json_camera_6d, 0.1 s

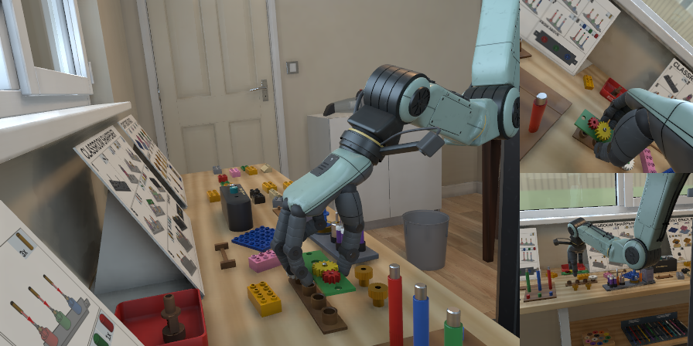R 88 132 565, 7 98 20, -98 11 -19, 36, tips 20 29 148, 31 84 149, 8 84 150, -14 51 68. Base. Camera 325, -9 -97 -21
{"arm": {"position": [0.088, 0.132, 0.565], "rotation": [0.206, 0.187, -0.960, -0.976, 0.108, -0.188], "gripper": 0.036, "thumb": [0.020, 0.029, 0.148], "index": [0.031, 0.084, 0.149], "middle": [0.008, 0.084, 0.150], "ring": [-0.014, 0.051, 0.068]}, "base": [0.000, 0.000, 0.000]}

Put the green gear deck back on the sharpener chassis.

{"arm": {"position": [0.088, 0.116, 0.570], "rotation": [0.210, 0.187, -0.960, -0.975, 0.110, -0.192], "gripper": 0.021, "thumb": [0.020, 0.035, 0.147], "index": [0.031, 0.082, 0.149], "middle": [0.008, 0.080, 0.148], "ring": [-0.014, 0.051, 0.068]}, "base": [0.000, 0.000, 0.000]}
